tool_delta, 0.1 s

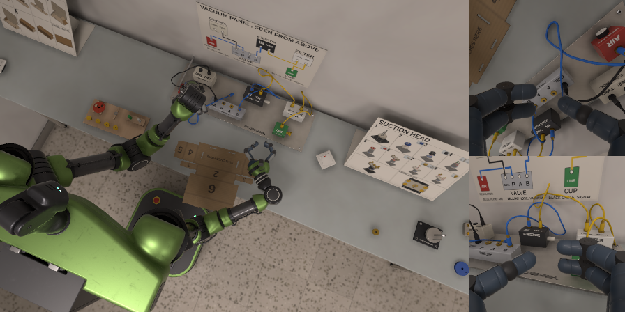R 120 1311 366, 13 6 99, 99 -5 -12, 22, tips 0 -20 130, 12 19 131, -12 19 131. L -135 1245 516, 13 99 4, -33 0 94, 22, tips 0 20 130, 12 -19 130, -12 -19 130. Base. Camera 1438, 0 97 23, 100 0 0

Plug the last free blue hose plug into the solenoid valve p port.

R501498500500500500499t500500500i500500500m500499500 L501501499500500500501t500500500i500500500m500500500
